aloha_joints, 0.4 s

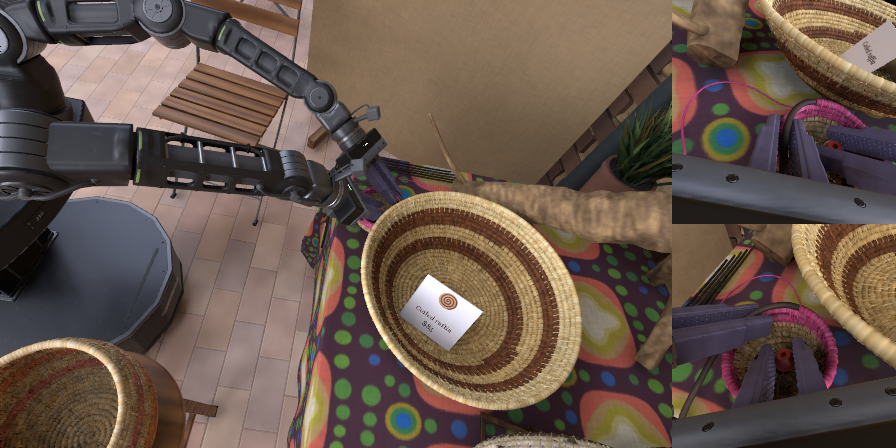R joints -14 70 1 47 -19 17 -9, 852 44 40, 73 32 -60, 46 -88 9, 21. L joints 12 71 31 45 -13 20 -44, 881 90 46, 75 -44 -50, -50 -86 0, 13. Torso joints 373. Camera 711 -438 659, 7 57 -82, 98 11 15
[0.216, 1.231, 0.537, 0.778, -0.220, 0.346, -0.768, 0.12, -0.242, 1.221, 0.017, 0.812, -0.337, 0.298, -0.161, 0.19, 0.373]

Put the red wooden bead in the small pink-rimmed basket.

[0.216, 1.231, 0.537, 0.778, -0.220, 0.346, -0.768, 0.09, -0.242, 1.215, 0.016, 0.818, -0.337, 0.298, -0.160, 0.33, 0.373]
